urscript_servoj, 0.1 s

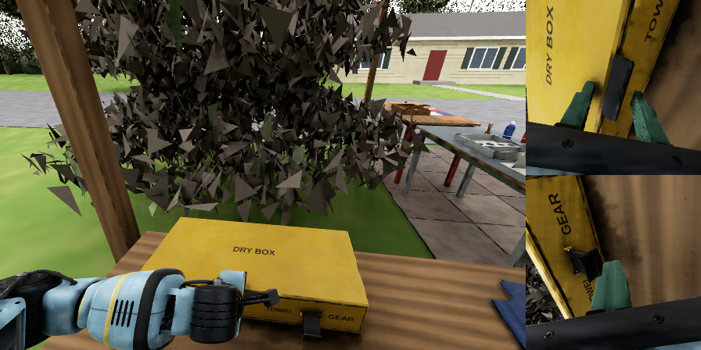R joints 100 9 -120 115 -164 83 23, 439 30 58, 75 19 -63, -61 -17 -77, 0. L joints 72 48 -74 127 19 -92 -4, 489 225 105, 66 17 -73, -71 -18 -68, 45. Torso joints 457. Base. Head 22 26. Camera 167 35 604, 83 34 -44, 38 -93 0
servoj([1.7450, 0.1507, -2.0898, 2.0057, -2.8710, 1.4403, 0.4051]) # right
rq_move(255) # right
servoj([1.2598, 0.8316, -1.2912, 2.2120, 0.3368, -1.6093, -0.0614]) # left
rq_move(152) # left
set_torso([0.457])
set_base([0.000, 0.000, 0.0000])
set_head([0.3849, 0.4555])

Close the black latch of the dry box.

servoj([1.8188, 0.0728, -2.2064, 1.9455, -2.8566, 1.3765, 0.5364]) # right
servoj([1.2595, 0.8313, -1.2905, 2.2002, 0.3510, -1.5985, -0.0676]) # left
rq_move(154) # left
set_torso([0.456])
set_base([0.000, 0.000, 0.0002])
